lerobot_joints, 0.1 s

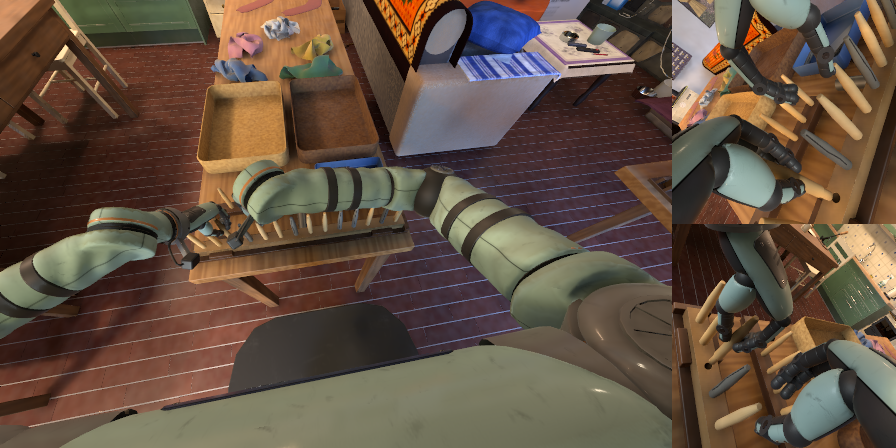R joints 68 15 -64 107 63 -102 90, 406 119 150, -1 1 -100, 81 58 0, 27, tips 13 19 105, 20 59 106, 5 59 105. L joints 25 67 -34 135 60 -73 59, 402 203 119, 4 -2 -100, -88 47 -4, 4, tips 13 -32 104, 20 -49 105, 5 -49 105. Torso joints 230. Base. Camera 135 -10 594, 45 -10 -89, -16 -99 3
{"right_j1.pos": 67.7, "right_j2.pos": 15.2, "right_j3.pos": -63.5, "right_j4.pos": 107.1, "right_j5.pos": 63.0, "right_j6.pos": -102.3, "right_j7.pos": 89.7, "right_grip.pos": 34, "right_thumb_x.pos": 12.6, "right_thumb_y.pos": 19.2, "right_thumb_z.pos": 104.8, "right_index_x.pos": 19.6, "right_index_y.pos": 59.1, "right_index_z.pos": 105.9, "right_middle_x.pos": 5.5, "right_middle_y.pos": 58.7, "right_middle_z.pos": 105.2, "left_j1.pos": 25.4, "left_j2.pos": 66.9, "left_j3.pos": -34.3, "left_j4.pos": 135.3, "left_j5.pos": 59.8, "left_j6.pos": -73.0, "left_j7.pos": 59.2, "left_grip.pos": 5, "left_thumb_x.pos": 12.8, "left_thumb_y.pos": -32.1, "left_thumb_z.pos": 104.2, "left_index_x.pos": 19.7, "left_index_y.pos": -48.7, "left_index_z.pos": 105.3, "left_middle_x.pos": 4.7, "left_middle_y.pos": -49.5, "left_middle_z.pos": 105.0, "t1.pos": 229.9, "forward.pos": 0.0, "left.pos": 0.0, "turn_left.pos": 0.0}

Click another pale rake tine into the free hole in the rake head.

{"right_j1.pos": 68.3, "right_j2.pos": 14.3, "right_j3.pos": -64.0, "right_j4.pos": 106.5, "right_j5.pos": 63.5, "right_j6.pos": -103.4, "right_j7.pos": 90.2, "right_grip.pos": 33, "right_thumb_x.pos": 12.6, "right_thumb_y.pos": 19.3, "right_thumb_z.pos": 104.9, "right_index_x.pos": 19.5, "right_index_y.pos": 59.1, "right_index_z.pos": 105.9, "right_middle_x.pos": 5.5, "right_middle_y.pos": 58.3, "right_middle_z.pos": 105.1, "left_j1.pos": 25.5, "left_j2.pos": 66.8, "left_j3.pos": -34.4, "left_j4.pos": 135.3, "left_j5.pos": 59.8, "left_j6.pos": -73.1, "left_j7.pos": 59.2, "left_grip.pos": 0, "left_thumb_x.pos": 13.1, "left_thumb_y.pos": -42.6, "left_thumb_z.pos": 100.3, "left_index_x.pos": 18.7, "left_index_y.pos": -43.6, "left_index_z.pos": 103.2, "left_middle_x.pos": 4.7, "left_middle_y.pos": -43.5, "left_middle_z.pos": 102.2, "t1.pos": 229.9, "forward.pos": 0.0, "left.pos": 0.0, "turn_left.pos": 0.0}
